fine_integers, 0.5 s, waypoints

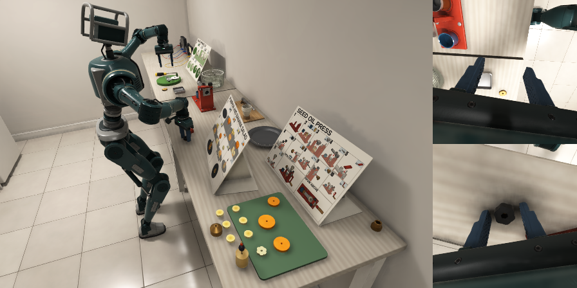R 314 -299 16, 0 0 -100, -37 93 0, 46. L 345 186 289, 0 0 -100, -98 20 0, 62. Base. Camera 82 -1529 785, 26 79 -55, 94 -35 -5
31367,-29866,1602,-5947,30820,-32,4594,34462,18628,28938,-19889,24293,7,6185,0,0,0

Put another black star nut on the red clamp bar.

31376,-29861,1503,-5949,30823,-31,4194,34473,18630,28927,-19891,24293,9,6185,7,-3,0
